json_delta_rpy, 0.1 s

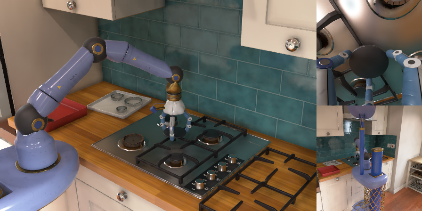R 578 -217 49, 0 1 -100, 87 50 0, 92, tips 0 -55 147, 46 26 147, -47 27 147. Base. Camera -596 -1206 882, 67 61 -42, 66 -75 -3

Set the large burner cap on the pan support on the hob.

{"arm": {"position": {"x": 0.3, "y": 0.1, "z": -0.5}, "grip": 0.55}}
